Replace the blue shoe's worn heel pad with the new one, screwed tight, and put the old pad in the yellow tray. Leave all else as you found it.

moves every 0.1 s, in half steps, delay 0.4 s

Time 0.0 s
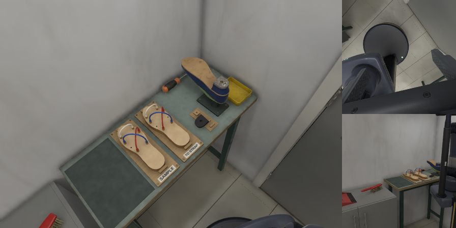C556 R606630316500600500594500533110e557568248

hold
B503498504
B511492513
B521484526
B531477539
B539472549
B546468557
B550466561
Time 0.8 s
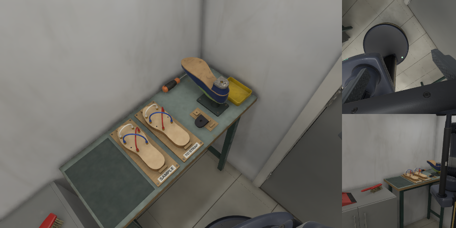C556 R605630320500600501594500535110e558568250

B551465563
B550466562
B546469556
B540472549
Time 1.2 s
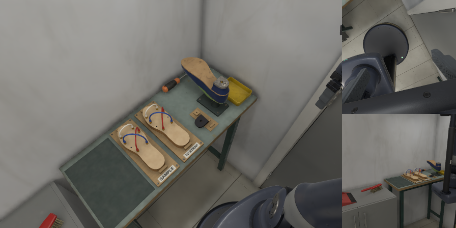C556 R597630351500600500586500552110e563568274

B533477541
B522484529
B512491516
hold
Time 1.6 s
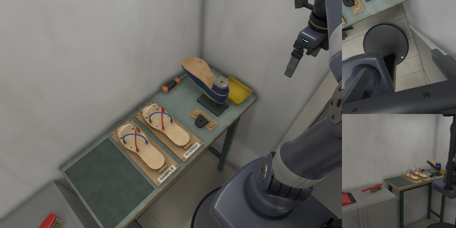C556 R583630379500600500575500566110e563568297

hold
hold
hold
hold
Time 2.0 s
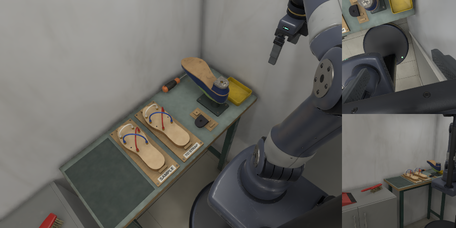C556 R577630387500600500572500570110e562568304

R500504500
R500514500e500514500
R500528500e500530500
R500540500e500540500
R500548500e500540500
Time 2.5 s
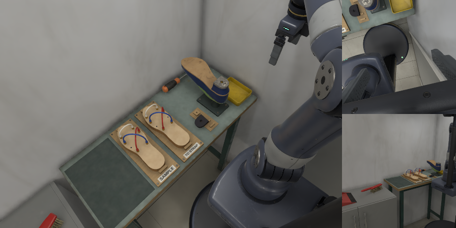C556 R577630386500600500572500570110e562568304

R500550500e500540500
R499542502e500540500
R499538502e500540500
R502538501e500542500
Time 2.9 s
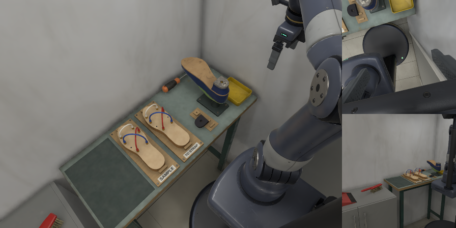C556 R577637386500600500572500570110e562576304

R502538501e500542500
R500544500e500542500
R500542500e500542500
R500538500e500542500
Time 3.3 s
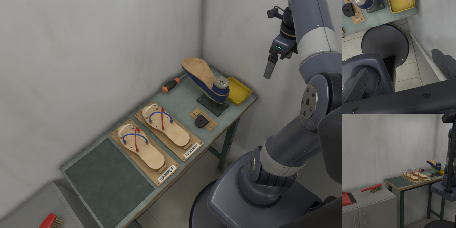C556 R577646386500600500572500570110e562583304

R500532500e500542500
R500520500e500534500
hold
R500502500
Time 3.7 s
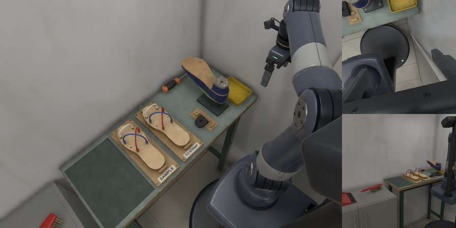C556 R577656386500600500572500570110e562594304

hold
hold
hold
R487504500500504500500
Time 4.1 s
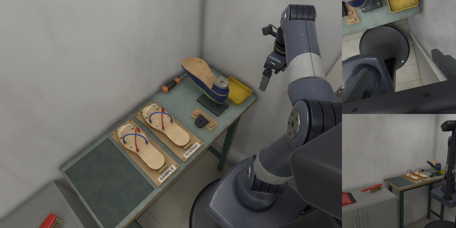C556 R577660386500600500572500570110e562599304

R469508500501510498500
R453510500503516499500
R441510501503522499500
R435512500503524499500
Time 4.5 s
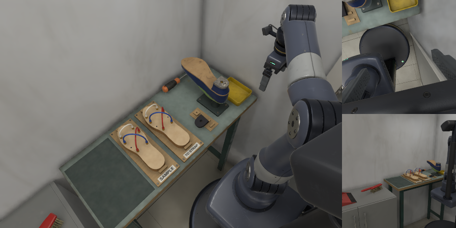C556 R576660386500600500573500569110e562598303

R434512497503522499500
R436512498503522499500
R436514498503524499500
R436516498503524499500
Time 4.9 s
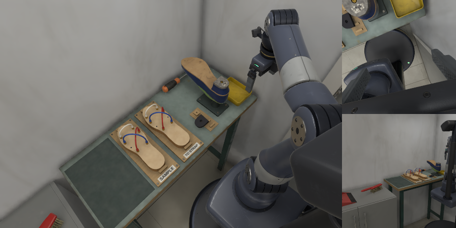C556 R564663386502600502582497557110e564599301

R435514500504522500500
R435512500502522501500
R436510501502522501500
R438512502503522499500
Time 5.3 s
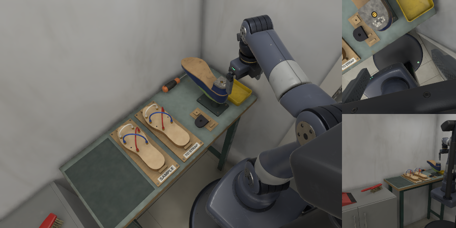C556 R552665386504600503590495544110e566599301

R439512500503522499500
R450510501502518501500
R463506501502514501500
R481504502
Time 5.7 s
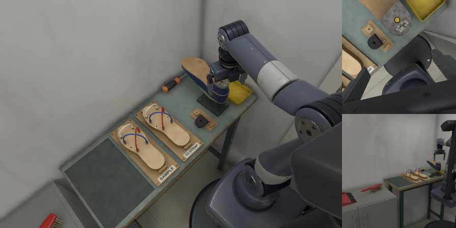C556 R536668386506600505596493525110e567598307

hold
R500500500
hold
R500500500500502500500
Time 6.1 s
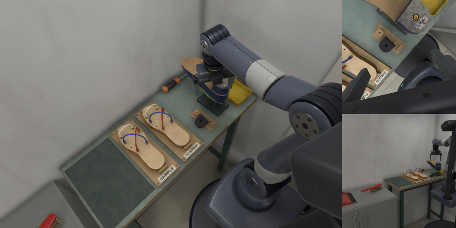C556 R527670386507600506599492515110e565598310

R493502505502506501500
R481506511504512500500
R471510517506520501500
R465512520508528502500
R462514526510530503500
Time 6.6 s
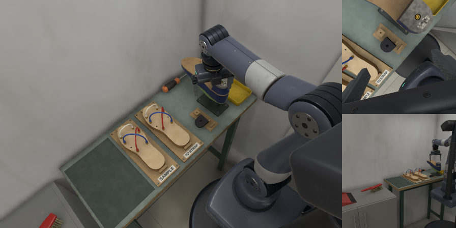C556 R527670386507600506599493514110e565598311

R461514527510530503500
R462514526510528503500
R461514523511528501500
R460514525511530501500
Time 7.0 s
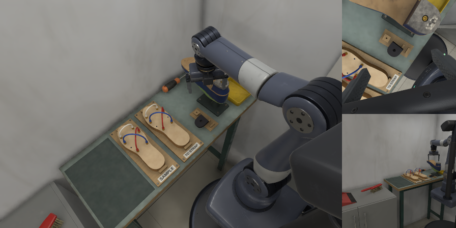C556 R521672389507599509600493499110e563598314

R460516525508530502500
R463518524508528502500
R467520526510528503500
R468526531512526504500
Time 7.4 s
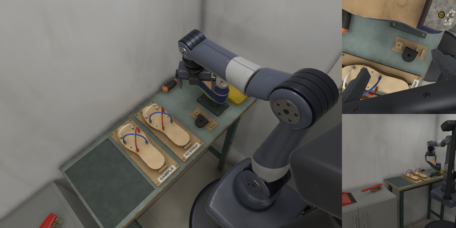C556 R511675395509598516596495474110e556599322

R470534536510522503500
R470540541510520503500
R471544544512518504500
R475546541512518504500
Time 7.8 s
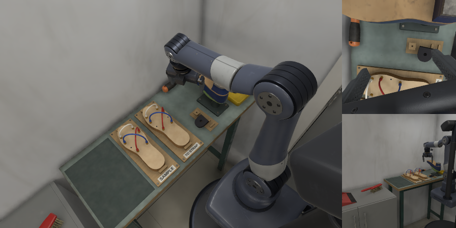C556 R503680401512597520588499453110e550600329

R477546540512518504500
R479546541513518502500
R480544539510518503500
R484534532508514502500
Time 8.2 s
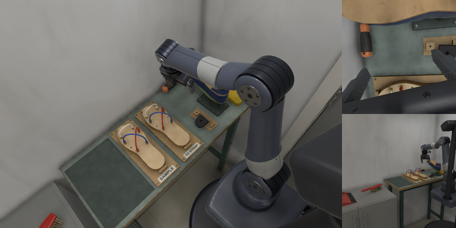C556 R496689410513596526580505440110e541604337

R489524521508510502500
R495512509
hold
R503498499
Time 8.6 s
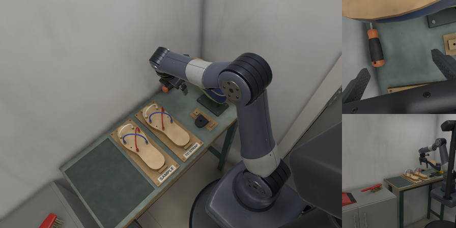C556 R491699418515594531571511430110e534609345

hold
hold
hold
hold
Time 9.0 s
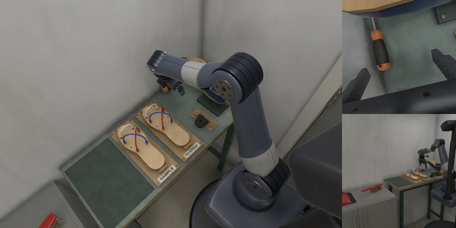C556 R490702420516593533569513429110e533610346

R503498499
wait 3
R502502501
R504506502
R504508505
R504508505
R504508505
R506508505
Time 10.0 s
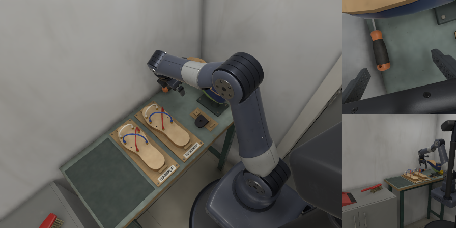C556 R490702421516593533569513429110e533610346

R505508507
R504508505
R504508505
R506508505
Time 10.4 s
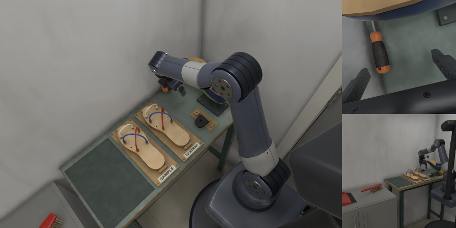C556 R491704422516593533569514429110e533610347

R505508507
R504508505
R504508505
R504508505
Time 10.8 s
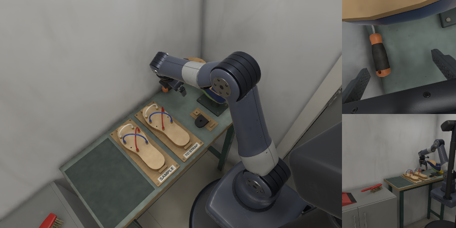C556 R492706423516593533569513429110e532611348

R504508505
R505508503
R505508503
R504508505
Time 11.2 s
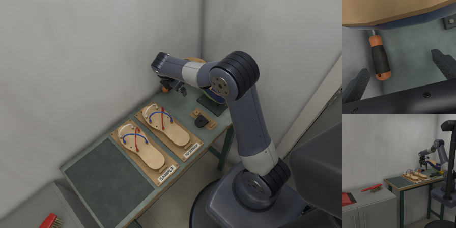C556 R493708425516593533569514429110e532612350

R504508505
R504508505
R504508505
R504508505
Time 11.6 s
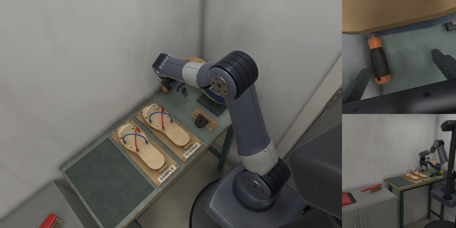C556 R493710425516593533569513429110e532612351

R504506505
hold
hold
hold
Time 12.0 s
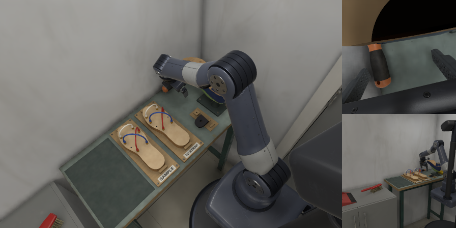C556 R494712427516593533569513429110e531613352

R503500499
hold
R503502499
R501504498
R501506498
R501504498
R502504501
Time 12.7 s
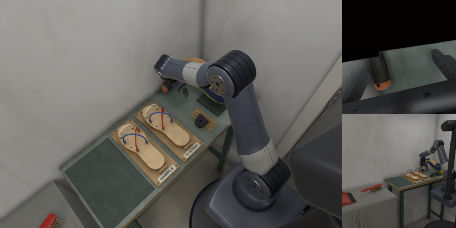C556 R494713427516593533569514429110e531614353

hold
R500502500
R500504500
R500504500
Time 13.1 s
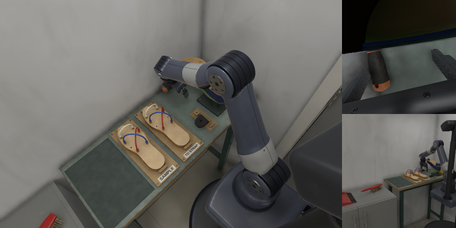C556 R494715427516593533569513429110e531614353

R503504499
R502504501
R502504501
R502506501
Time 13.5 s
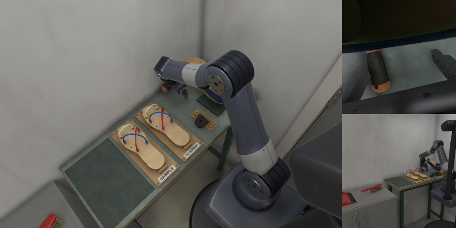C556 R494716427516593533569513429110e530614354

R503498499
R503498499
hold
hold
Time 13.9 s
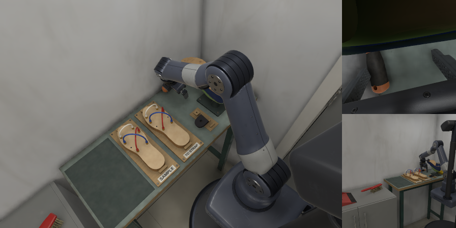C556 R494716427515593533569514429110e530615354

hold
hold
hold
R501500498
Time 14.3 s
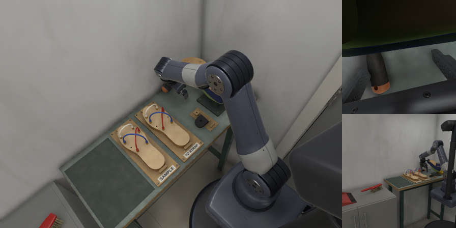C556 R494716427516593533569514429110e530615354

R504502497
R505502496
R505502494
R508502493
R508502493
R507502495
R507502495
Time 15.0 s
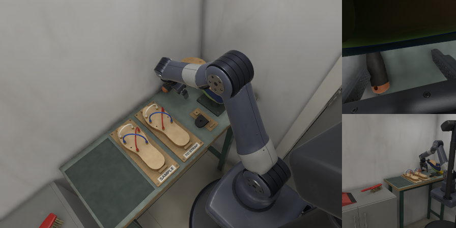C556 R494716427515593533569514429110e530614353

R507502495
R507502495
R507502495
R507502495
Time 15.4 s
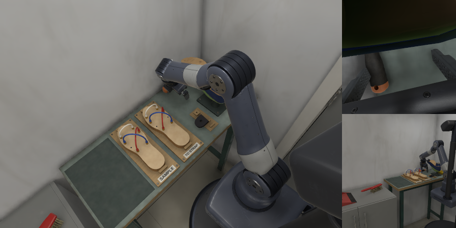C556 R495716426515593534569515429110e531614353

R507502495
R508502493
R508502493
R507504495
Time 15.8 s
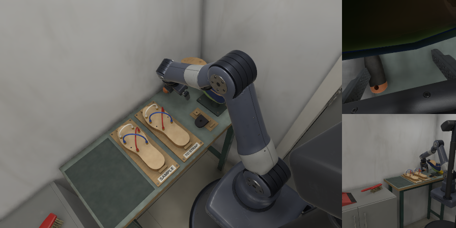C556 R496716425515593534569514429110e532613352

R509502496
R510502494
R508504493
R508504493
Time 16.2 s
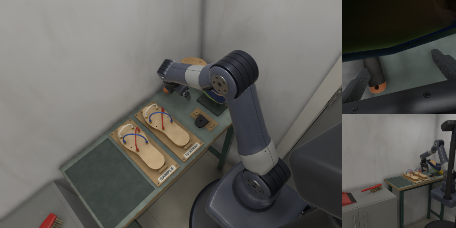C556 R497716424515593534569515429110e532612351

R510504494
R510502494
R508504493
R507504495
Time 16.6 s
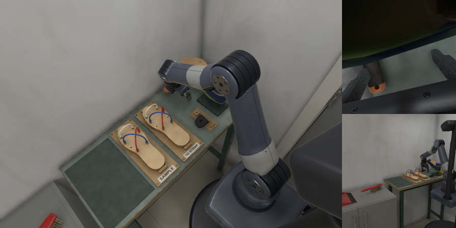C556 R497716424515593534569515429110e533612351

R507502495
hold
hold
hold
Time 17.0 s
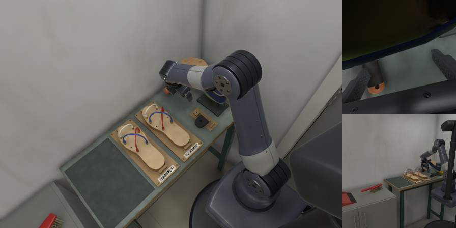C556 R498715422515593534569515429110e534611350

R503498499500500500500
R503498499498500499500
R503496499
R502494501
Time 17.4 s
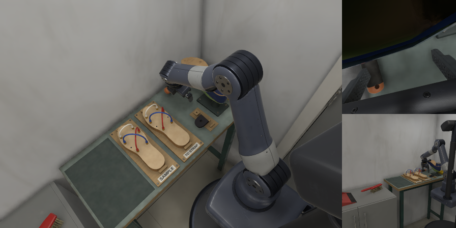C556 R499715422515593534569515429110e534611349

R499490502498502499500
R498492504
R497494505497500496500
R497494505
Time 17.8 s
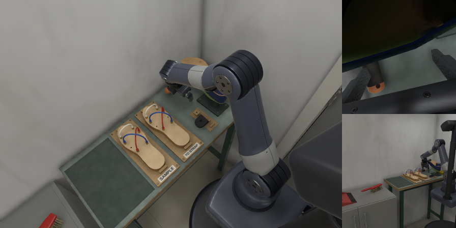C556 R499715422515593533569514429110e534611349

R495496506496500498500
R496498507496500498500
R498500508497500496500
R495496509497500496500
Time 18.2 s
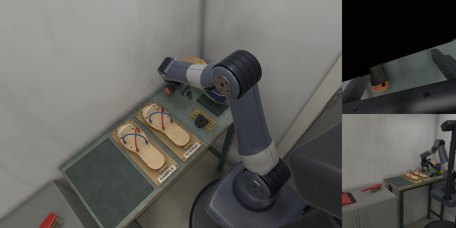C556 R498713423517593531569511428110e533612350

R494496508497500496500
R495498506497500496500
R495500506496500498500
R496502507
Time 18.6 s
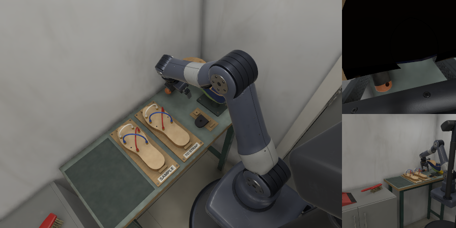C556 R497713425520594529569508428110e531613352

R495504509
R496504507
R500504504
R501500503
